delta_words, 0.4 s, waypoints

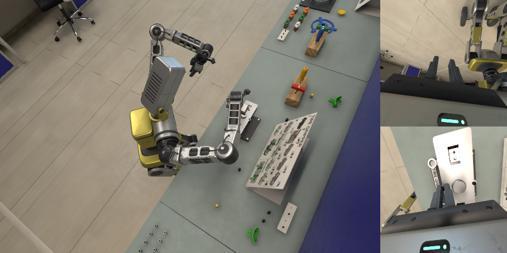R 115 1194 708, 11 98 18, 85 0 -53, 7. L -147 1172 1007, -52 85 2, -4 0 -100, 26. Base. Camera 1316, -12 88 47, 99 13 0

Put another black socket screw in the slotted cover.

R down 2 tipaway 0 open 15 L right 0 B500500500
